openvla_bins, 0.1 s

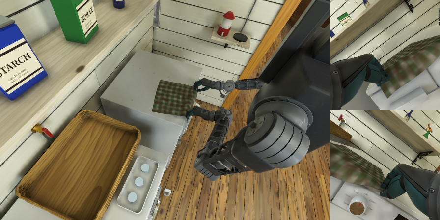R 227 -147 1191, -58 32 75, -74 -59 -32, 8, tips 15 36 125, 21 58 127, 4 61 126, -13 49 122. L 155 32 1055, -57 32 75, 75 59 32, 0, tips 12 -51 123, 21 -49 125, 2 -50 125, -12 -47 122. Base. Camera 860, 9 -59 -80

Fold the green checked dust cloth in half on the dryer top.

127 128 128 128 128 128 0 128 128 128 128 128 128 128 127 127 128 128 128 128 128 128 128 128 128 0 128 128 128 128 128 128 128 128 128 128 128 128 128 128 128
